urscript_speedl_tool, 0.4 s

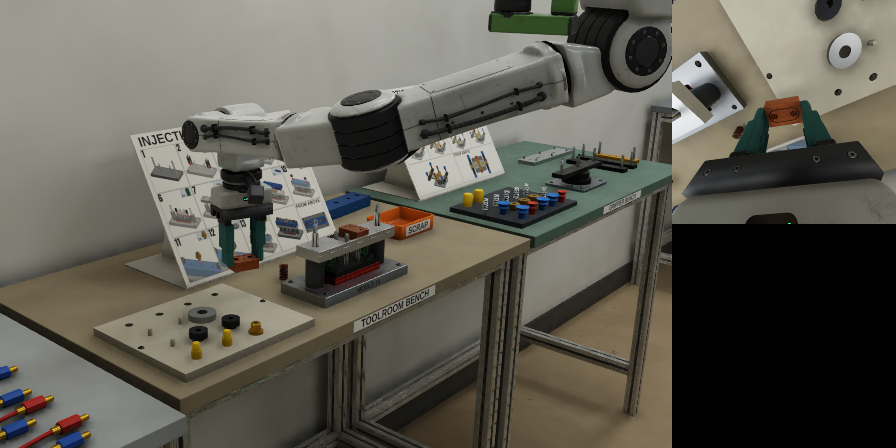R -153 481 1358, 0 100 0, -85 0 -53, 46. Base. Camera 570, 1 30 96, 100 -2 0

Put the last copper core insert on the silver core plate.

speedl(in_tool([-0.065, -0.221, -0.090, 0.00, 0.00, 1.52]), a=5)
rq_move(161)
set_base([0.000, 0.000, 0.000])
